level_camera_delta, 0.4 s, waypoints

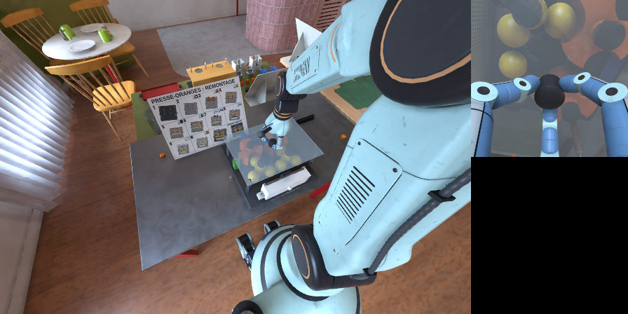R 152 509 392, 0 100 0, -15 0 99, 24, tips 0 -20 145, 17 10 145, -17 11 145. Base. Camera 1489, 0 85 53, 100 0 0

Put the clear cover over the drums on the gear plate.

R500502500500500500485t500522488i473484482m527484481 B500500500
